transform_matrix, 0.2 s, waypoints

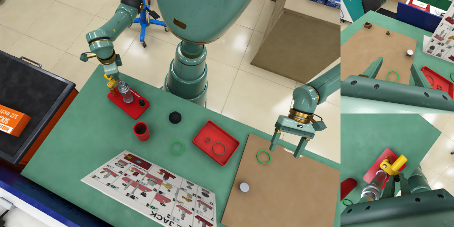R 420 -139 129, 0 0 -100, -60 -80 0, 14. L 312 584 164, 74 27 -62, 35 -94 0, 76. Base. Camera 660 321 853, -30 -21 -93, -58 81 1
right matrix: 0.799 -0.601 0.001 0.420 -0.601 -0.799 0.002 -0.139 -0.001 -0.002 -1.000 0.129; gripper: 0.014
left matrix: 0.578 0.346 0.739 0.312 0.212 -0.938 0.273 0.584 0.788 -0.002 -0.615 0.164; gripper: 0.076
base: 0.000 0.000 0.000

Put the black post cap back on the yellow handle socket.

right matrix: 0.799 -0.601 0.000 0.420 -0.601 -0.799 0.002 -0.139 -0.001 -0.002 -1.000 0.125; gripper: 0.000
left matrix: 0.578 0.346 0.739 0.312 0.211 -0.938 0.273 0.584 0.788 -0.002 -0.616 0.164
